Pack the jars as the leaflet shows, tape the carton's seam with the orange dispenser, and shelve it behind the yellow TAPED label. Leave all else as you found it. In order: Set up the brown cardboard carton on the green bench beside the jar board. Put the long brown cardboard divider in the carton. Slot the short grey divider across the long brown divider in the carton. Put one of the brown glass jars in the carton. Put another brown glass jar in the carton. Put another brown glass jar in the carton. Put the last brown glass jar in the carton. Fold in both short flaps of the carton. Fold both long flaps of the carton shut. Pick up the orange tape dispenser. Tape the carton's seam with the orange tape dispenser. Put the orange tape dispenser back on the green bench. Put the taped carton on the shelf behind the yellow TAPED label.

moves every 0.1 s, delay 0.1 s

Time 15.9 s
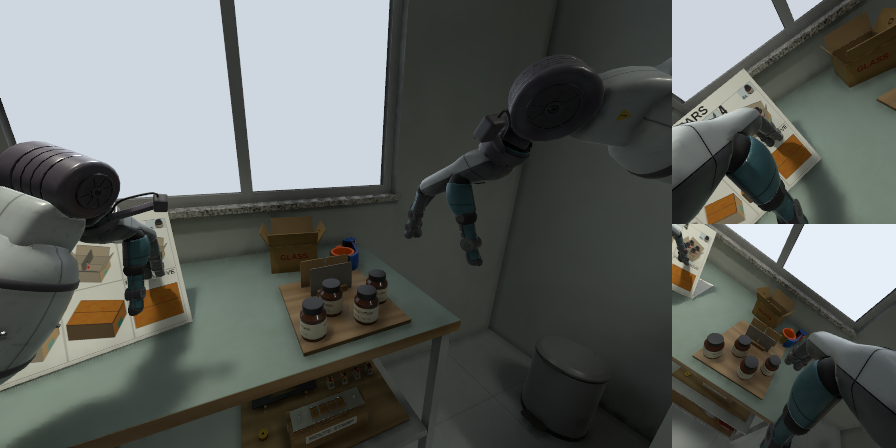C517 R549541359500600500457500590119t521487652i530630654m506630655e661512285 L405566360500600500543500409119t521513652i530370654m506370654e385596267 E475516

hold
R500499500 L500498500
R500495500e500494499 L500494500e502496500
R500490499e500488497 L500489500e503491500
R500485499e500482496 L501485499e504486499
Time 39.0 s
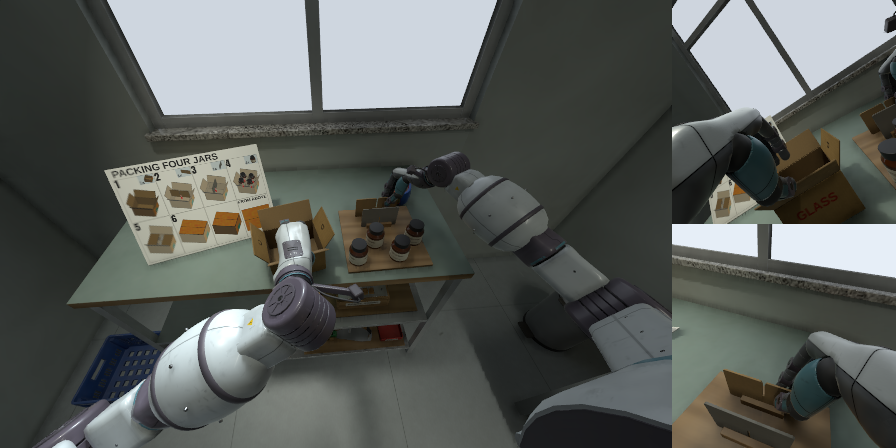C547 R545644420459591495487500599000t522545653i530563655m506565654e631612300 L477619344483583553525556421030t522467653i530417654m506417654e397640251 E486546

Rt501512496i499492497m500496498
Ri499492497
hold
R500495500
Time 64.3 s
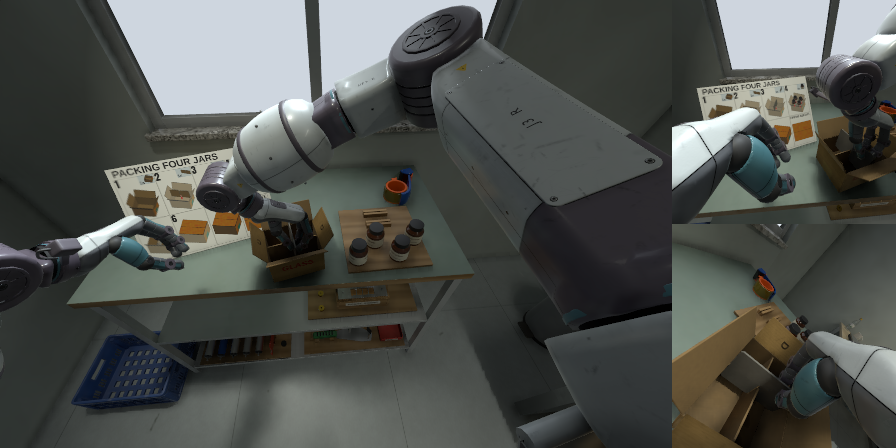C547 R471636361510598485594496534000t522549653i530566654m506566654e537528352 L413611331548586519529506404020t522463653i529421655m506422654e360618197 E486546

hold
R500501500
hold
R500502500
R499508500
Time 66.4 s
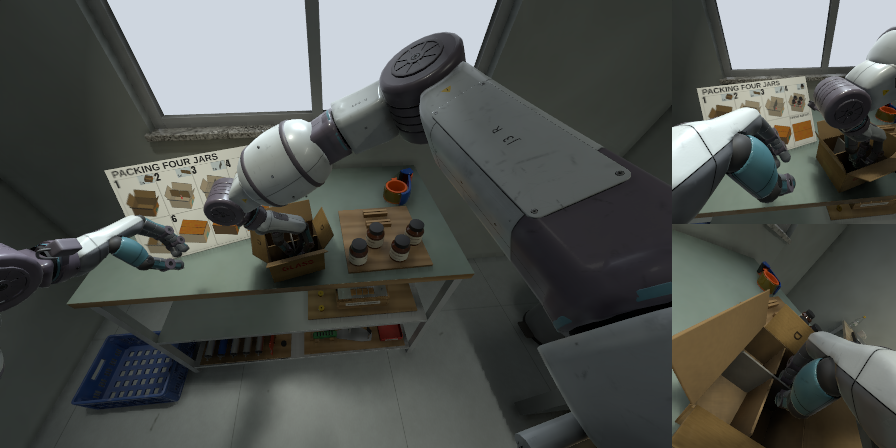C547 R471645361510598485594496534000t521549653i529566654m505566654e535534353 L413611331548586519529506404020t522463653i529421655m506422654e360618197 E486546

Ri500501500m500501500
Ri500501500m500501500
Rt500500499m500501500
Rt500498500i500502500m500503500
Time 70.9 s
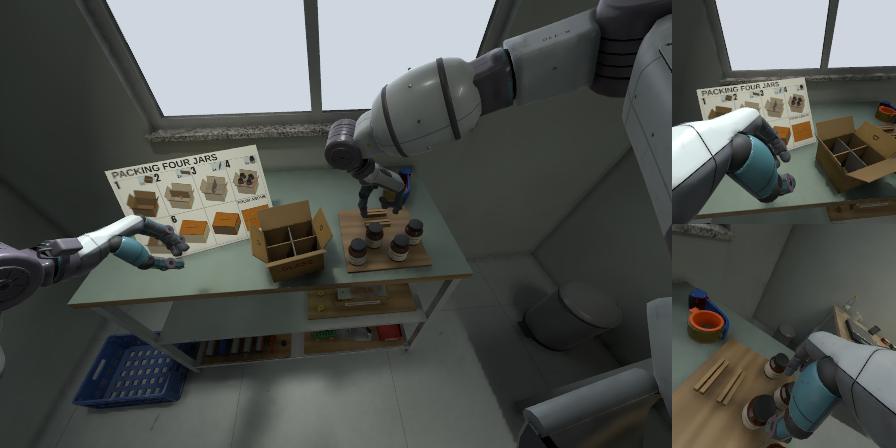C547 R533624384500600499599500510047t522511653i522603654m508554593e596514344 L413611331548586519529506404020t522463653i529421655m506422654e360618198 E486546

Rt500499500i500499500m500500499
Rt500501500m500499500
Rm500500501
R501500500
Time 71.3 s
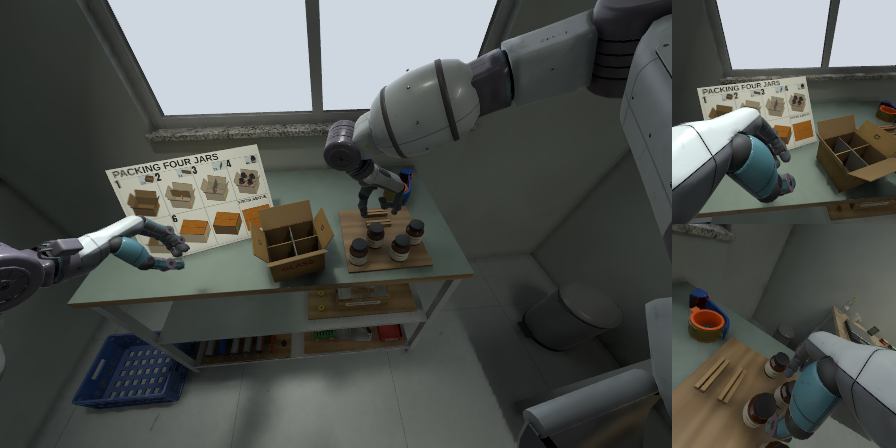C547 R532624384500600500599500510046t522512653i522603654m508554593e595514344 L412611331548586519529506404020t522463653i529421655m506422654e360618198 E486546

hold
hold
R500514501t500501500i500498500
R500529502t500502500e498522507
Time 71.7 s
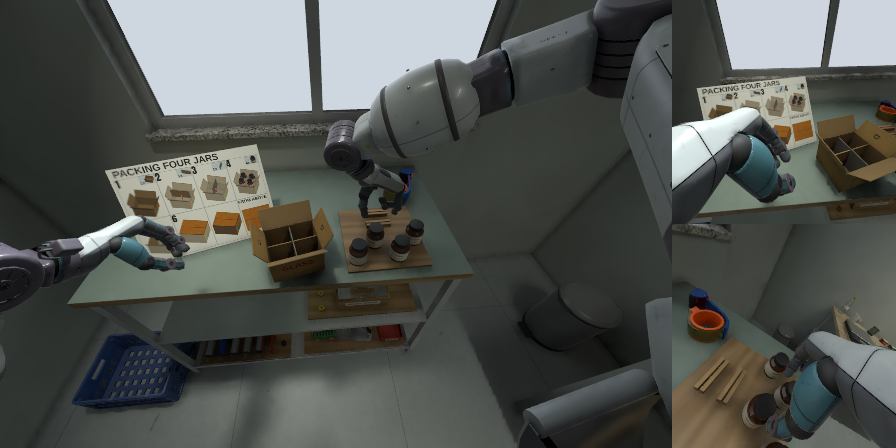C547 R533626384500600500599500510045t522512653i522602654m508554593e595515345 L413611331548586520529506404020t522463653i529421655m506422654e360618198 E486546

R500536502t500503500i500497500m500500499
R500532502t500507500i500494500m500500497
R499522502t500502500i500498500m500500499e498516503
R499517500t500502500i500497500e501517502
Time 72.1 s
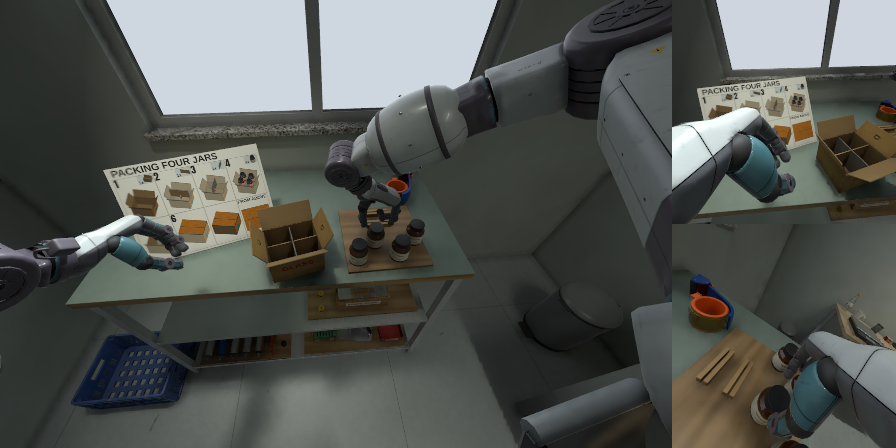C547 R533638384500600499599500510038t522517653i522597654m508554591e593524347 L413610331548586519529506404020t522463653i529421655m506422654e360618197 E486546

R500509499t500506500i500493500m500500499
Rt500502500i500497500m500500501
Rt500505500i500495500
Rt500506500i500495500
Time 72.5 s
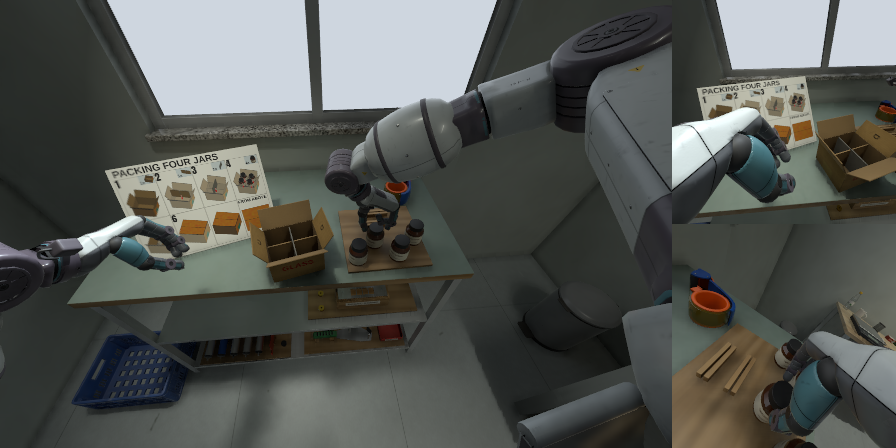C547 R532641384500600500599500510033t522520653i522593654m508554592e594527348 L413611331548586519529506404020t522463653i529421655m506422654e360618198 E486546

Rt500509500i501491500
Rt500511500i500496500
Rt500499500i500496500
Rt500503499
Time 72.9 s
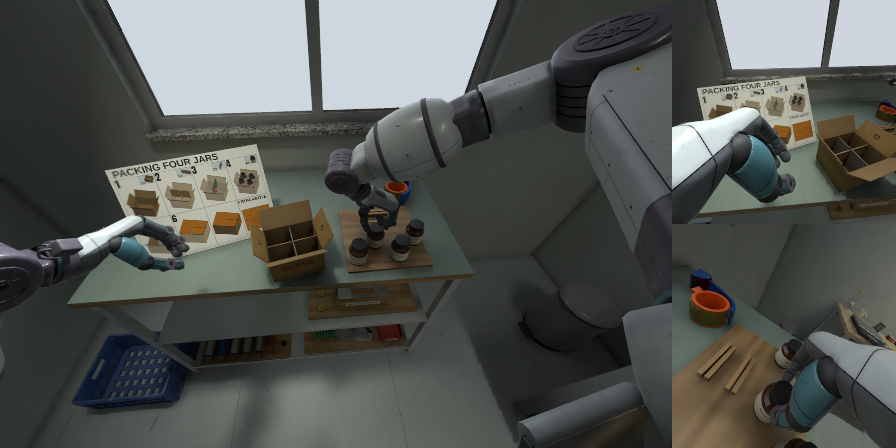C547 R532641384500600500599500510024t521527654i522589655m508554593e594527348 L413611331548586519529506404020t522463653i529421655m506422654e360618198 E486546

Rt500507498i501490498m500500497
Rt501515497i502486497m500499496
hold
Rt501515497i502486497m500500496
Rm500500496
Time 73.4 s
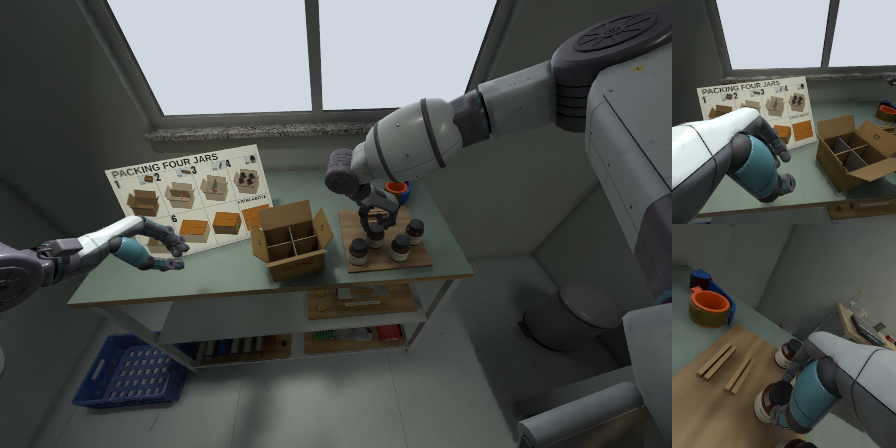C547 R532641384500600500599500510023t521527653i522587654m509553589e594527348 L413611331548586519529506404020t522463653i529421655m506422654e360618198 E486546

R499497500m500500496
R499486501m500500496
R499471501
R499453501m500500496
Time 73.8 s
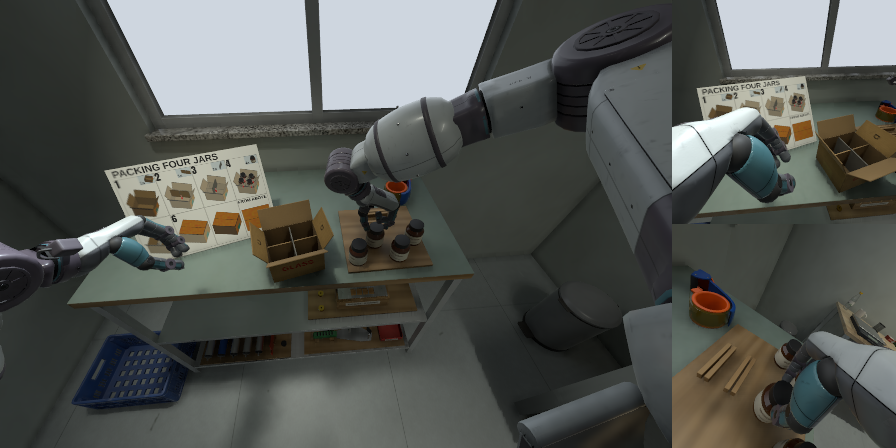C547 R532637384500600500599500510022t521527653i522587654m509554584e595524346 L413611331548586519529506404020t522463653i529421655m506422654e360618197 E486546

R496442499500501500500
R486444495500503500500m500501497e498471494
R474455490500506500500e484477500
R457470484499509500500e467486508
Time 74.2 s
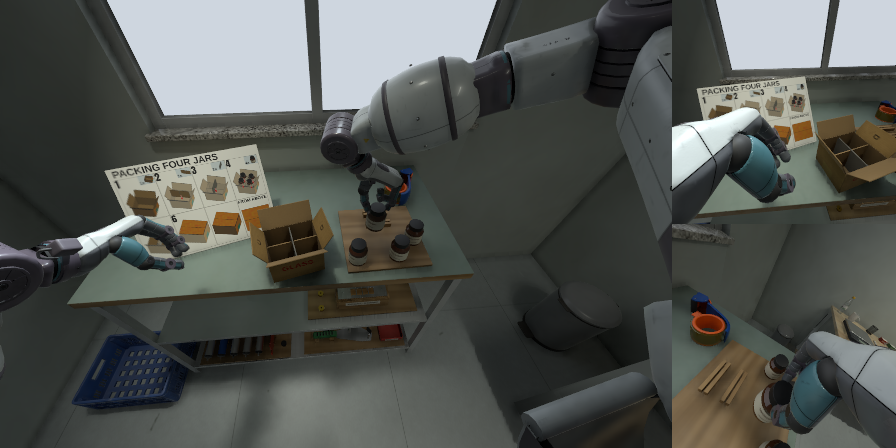C547 R528616384499600501600501507023t521527653i522587654m509554580e594513344 L412611331548586519528506404020t522463653i529421655m506422654e359618198 E486546

R444480481499512500500m500501499e454493512
R439486479499514499500e447498514
R439484480499514499500e446497511
R440488478499514500500e444493508
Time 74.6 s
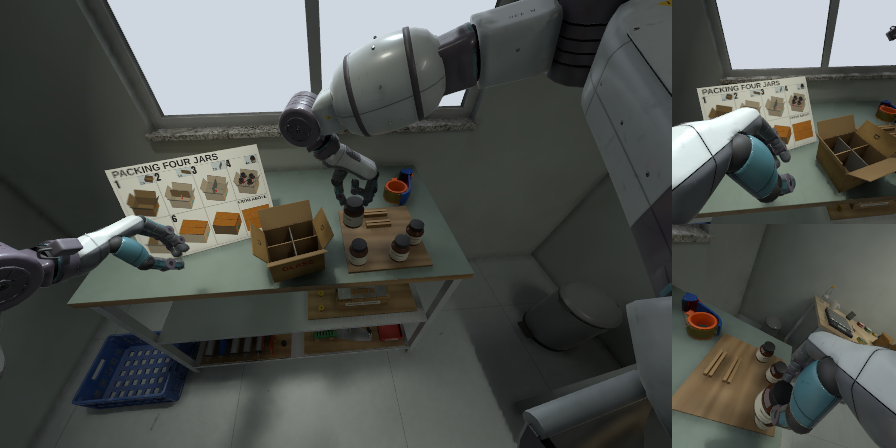C547 R504606374500600500599500487023t521527653i522587654m509556579e575511348 L413611331548586519529505404020t522463653i529421655m506422654e360618197 E486546

R441485479500513501500e442482501
R448493480499512500500e448488500
R457501484499511500500e459501501
R474521491499507501500e474515505
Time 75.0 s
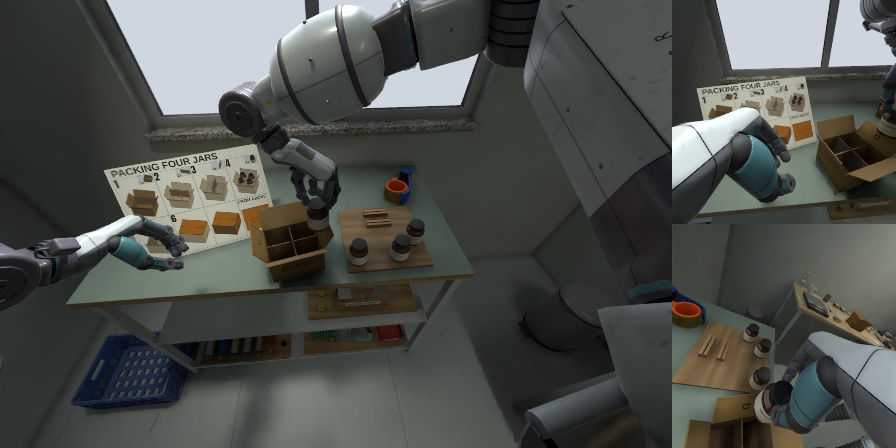C547 R484602366501600500596500472023t521527653i522587654m509556579e554507349 L413610331547586519529506404020t522463653i529421655m506422654e360617197 E486546

R488531498
R499528499
hold
hold
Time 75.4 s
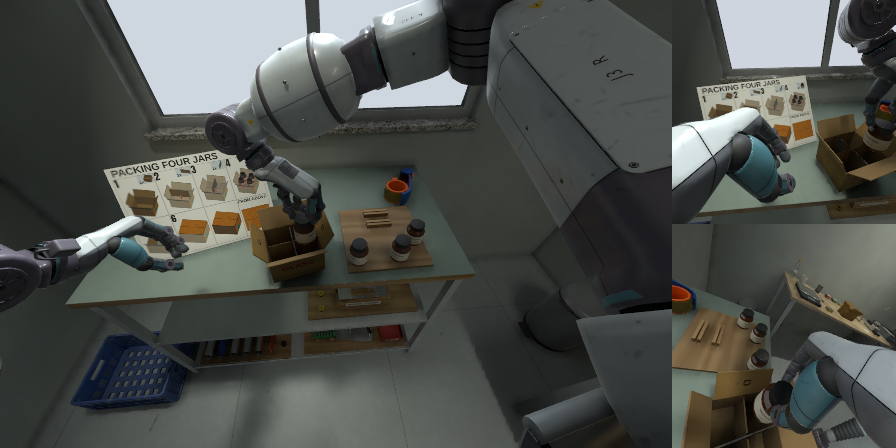C547 R479612364500600500595500468023t521527653i522587654m509556579e550511349 L413610330548586519529506404020t522463653i529421655m506422654e360617197 E486546

hold
hold
hold
R499501501
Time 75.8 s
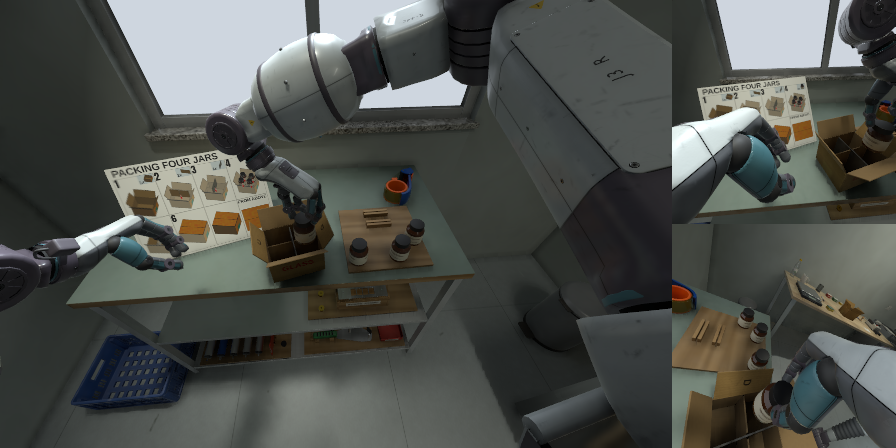C547 R479612364500600500595500468023t521527653i522587654m509556579e550512350 L413610331548586519529506404020t522463653i529421655m506422654e360617197 E486546

hold
hold
hold
R502507498
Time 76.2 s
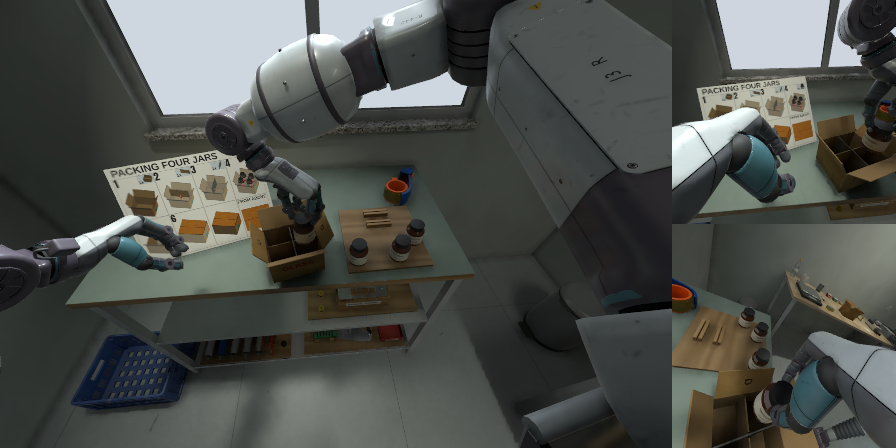C547 R479612364500600500595500468023t521527653i522587654m509556579e550512350 L413610331548586519529506404020t522463653i529421655m506422654e360617197 E486546

R504516497500500499500
R503521498
R501520500
R501522500
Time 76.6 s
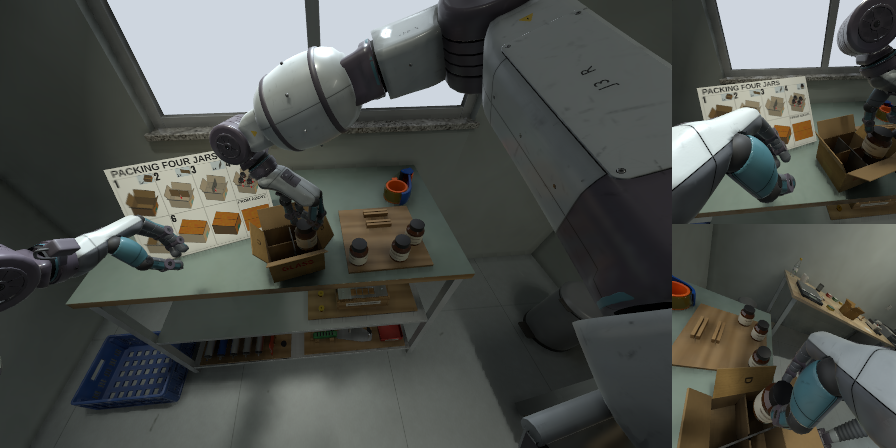C547 R480619363500600500595499468023t521527653i522587654m509556579e549516351 L413610331548586519529506404020t522463653i529421655m506422654e360617197 E486546

R501526500t503514498
R500530500e494516502
R499531501e492516502
R499528500e493515502
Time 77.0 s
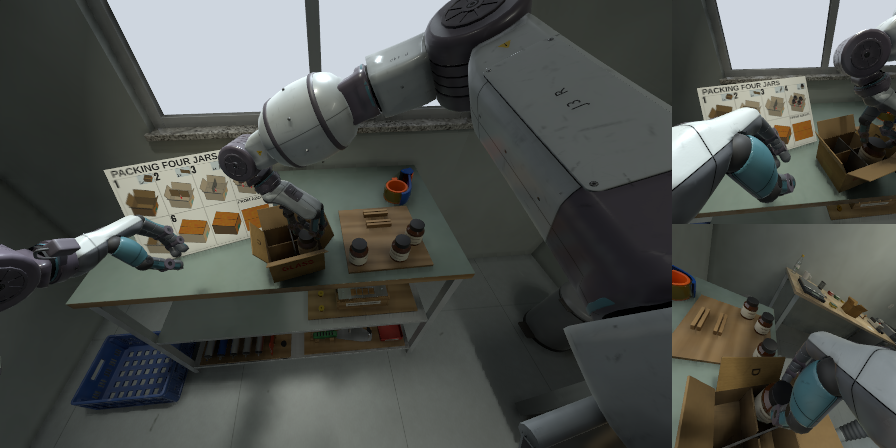C547 R480632365500600500595500468023t523527653i522587654m509556579e546524353 L413610331547586520529506404020t522463653i529421655m506422654e360618197 E486546

R500525499e496515502
R500515500
R501510500t500514497
R501507498
